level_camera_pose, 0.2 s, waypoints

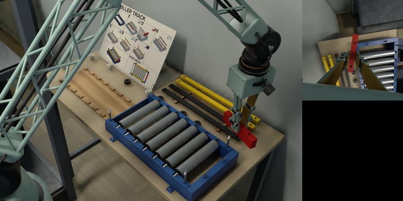R 311 819 830, 1 100 0, -90 1 -43, 21. Camera 990, 0 65 76, 100 0 0
R578705457501600500410501457021

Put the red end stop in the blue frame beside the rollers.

R575704454500600500404500471011
